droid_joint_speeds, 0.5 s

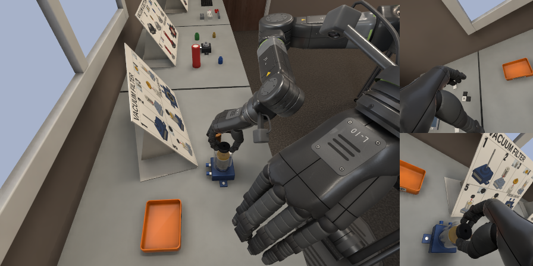R joints 78 48 -82 106 45 -98 100, 509 -270 982, 0 0 -100, 71 -71 0, 28, tips 16 26 124, 24 69 126, 6 69 126, -10 43 55, -22 42 51. L joints 82 -7 -35 70 20 -109 37, 583 -15 1201, 0 0 -100, -100 0 0, 96, tips 15 12 123, 21 -106 124, 4 -106 125, -13 -107 122, -28 -104 102. Torso joints 344. Camera 716 47 1457, -26 -62 -74, -91 42 -3

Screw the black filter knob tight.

[0.00, 0.00, 0.00, 0.00, 0.00, 0.00, 0.00, 0.53, -0.002, -0.019, 0.000, -0.002, 0.018, 0.000, 0.000, 0.019, 0.001, 0.000, -0.007, 0.011, 0.000, -0.004, 0.007, 0.00, 0.00, 0.00, 0.00, 0.00, 0.00, 0.00, 0.00, 0.000, 0.000, 0.000, 0.000, 0.000, 0.000, 0.000, 0.000, 0.000, 0.000, 0.000, 0.000, 0.000, 0.000, 0.000, 0.000]
